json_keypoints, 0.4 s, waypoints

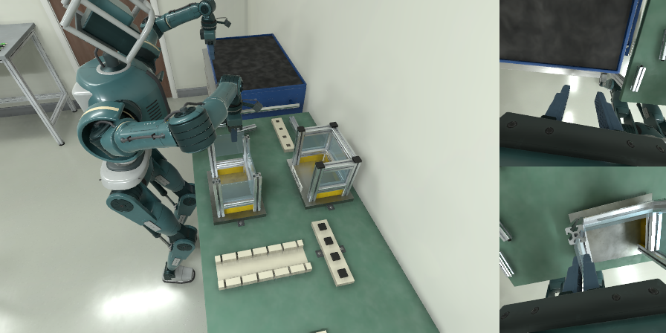R 389 -87 205, 0 0 -100, 12 -99 0, 5. L 313 467 261, 1 2 -100, -2 -100 -2, 43. Base. Camera 382 -852 857, 6 69 -73, 100 -8 0
{"right": {"points": [389.1, -87.3, 324.8, 387.8, -74.6, 204.9, 390.7, -99.0, 204.8]}, "left": {"points": [311.7, 465.3, 380.7, 312.0, 435.8, 260.2, 313.0, 498.7, 261.2]}, "base": [0.0, 0.0, 0.000]}

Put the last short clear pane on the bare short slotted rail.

{"right": {"points": [389.3, -87.4, 287.3, 388.3, -76.9, 167.3, 390.7, -96.7, 167.3]}, "left": {"points": [311.6, 465.4, 380.7, 311.9, 435.8, 260.3, 312.8, 498.7, 261.3]}}
